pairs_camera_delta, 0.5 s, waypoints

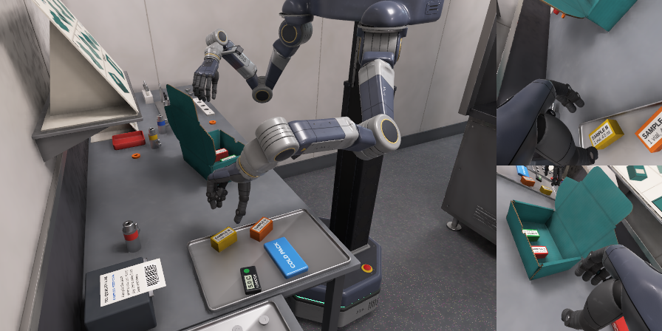R -143 -259 1263, -2 95 32, -27 30 -92, 52, tips 15 13 124, 21 80 125, 4 80 125, -13 81 122, -27 83 109. L -50 104 783, -18 93 31, 68 35 -65, 61, tips 15 -9 124, 24 -85 125, 6 -85 125, -10 -41 66, -22 -39 59. Base. Camera 570, -4 -87 -50

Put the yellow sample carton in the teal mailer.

R: position x=+0 y=+0 z=+0 grip=+1 thumb thumb_x=+0 thumb_y=+0 thumb_z=+0 index index_x=+0 index_y=-1 index_z=+0 middle middle_x=+0 middle_y=+0 middle_z=+0 ring ring_x=+0 ring_y=+0 ring_z=+0 little little_x=+0 little_y=+0 little_z=+0 | L: position x=-1 y=+6 z=-3 rotation rx=-0.7 ry=-0.4 rz=+0.3 grip=+1 thumb thumb_x=+0 thumb_y=-1 thumb_z=+0 index index_x=+0 index_y=+0 index_z=+0 middle middle_x=+0 middle_y=+0 middle_z=+0 ring ring_x=+0 ring_y=+0 ring_z=-1 little little_x=+0 little_y=+1 little_z=-1 | base forward=+0 left=+0 turn_left=+0.0
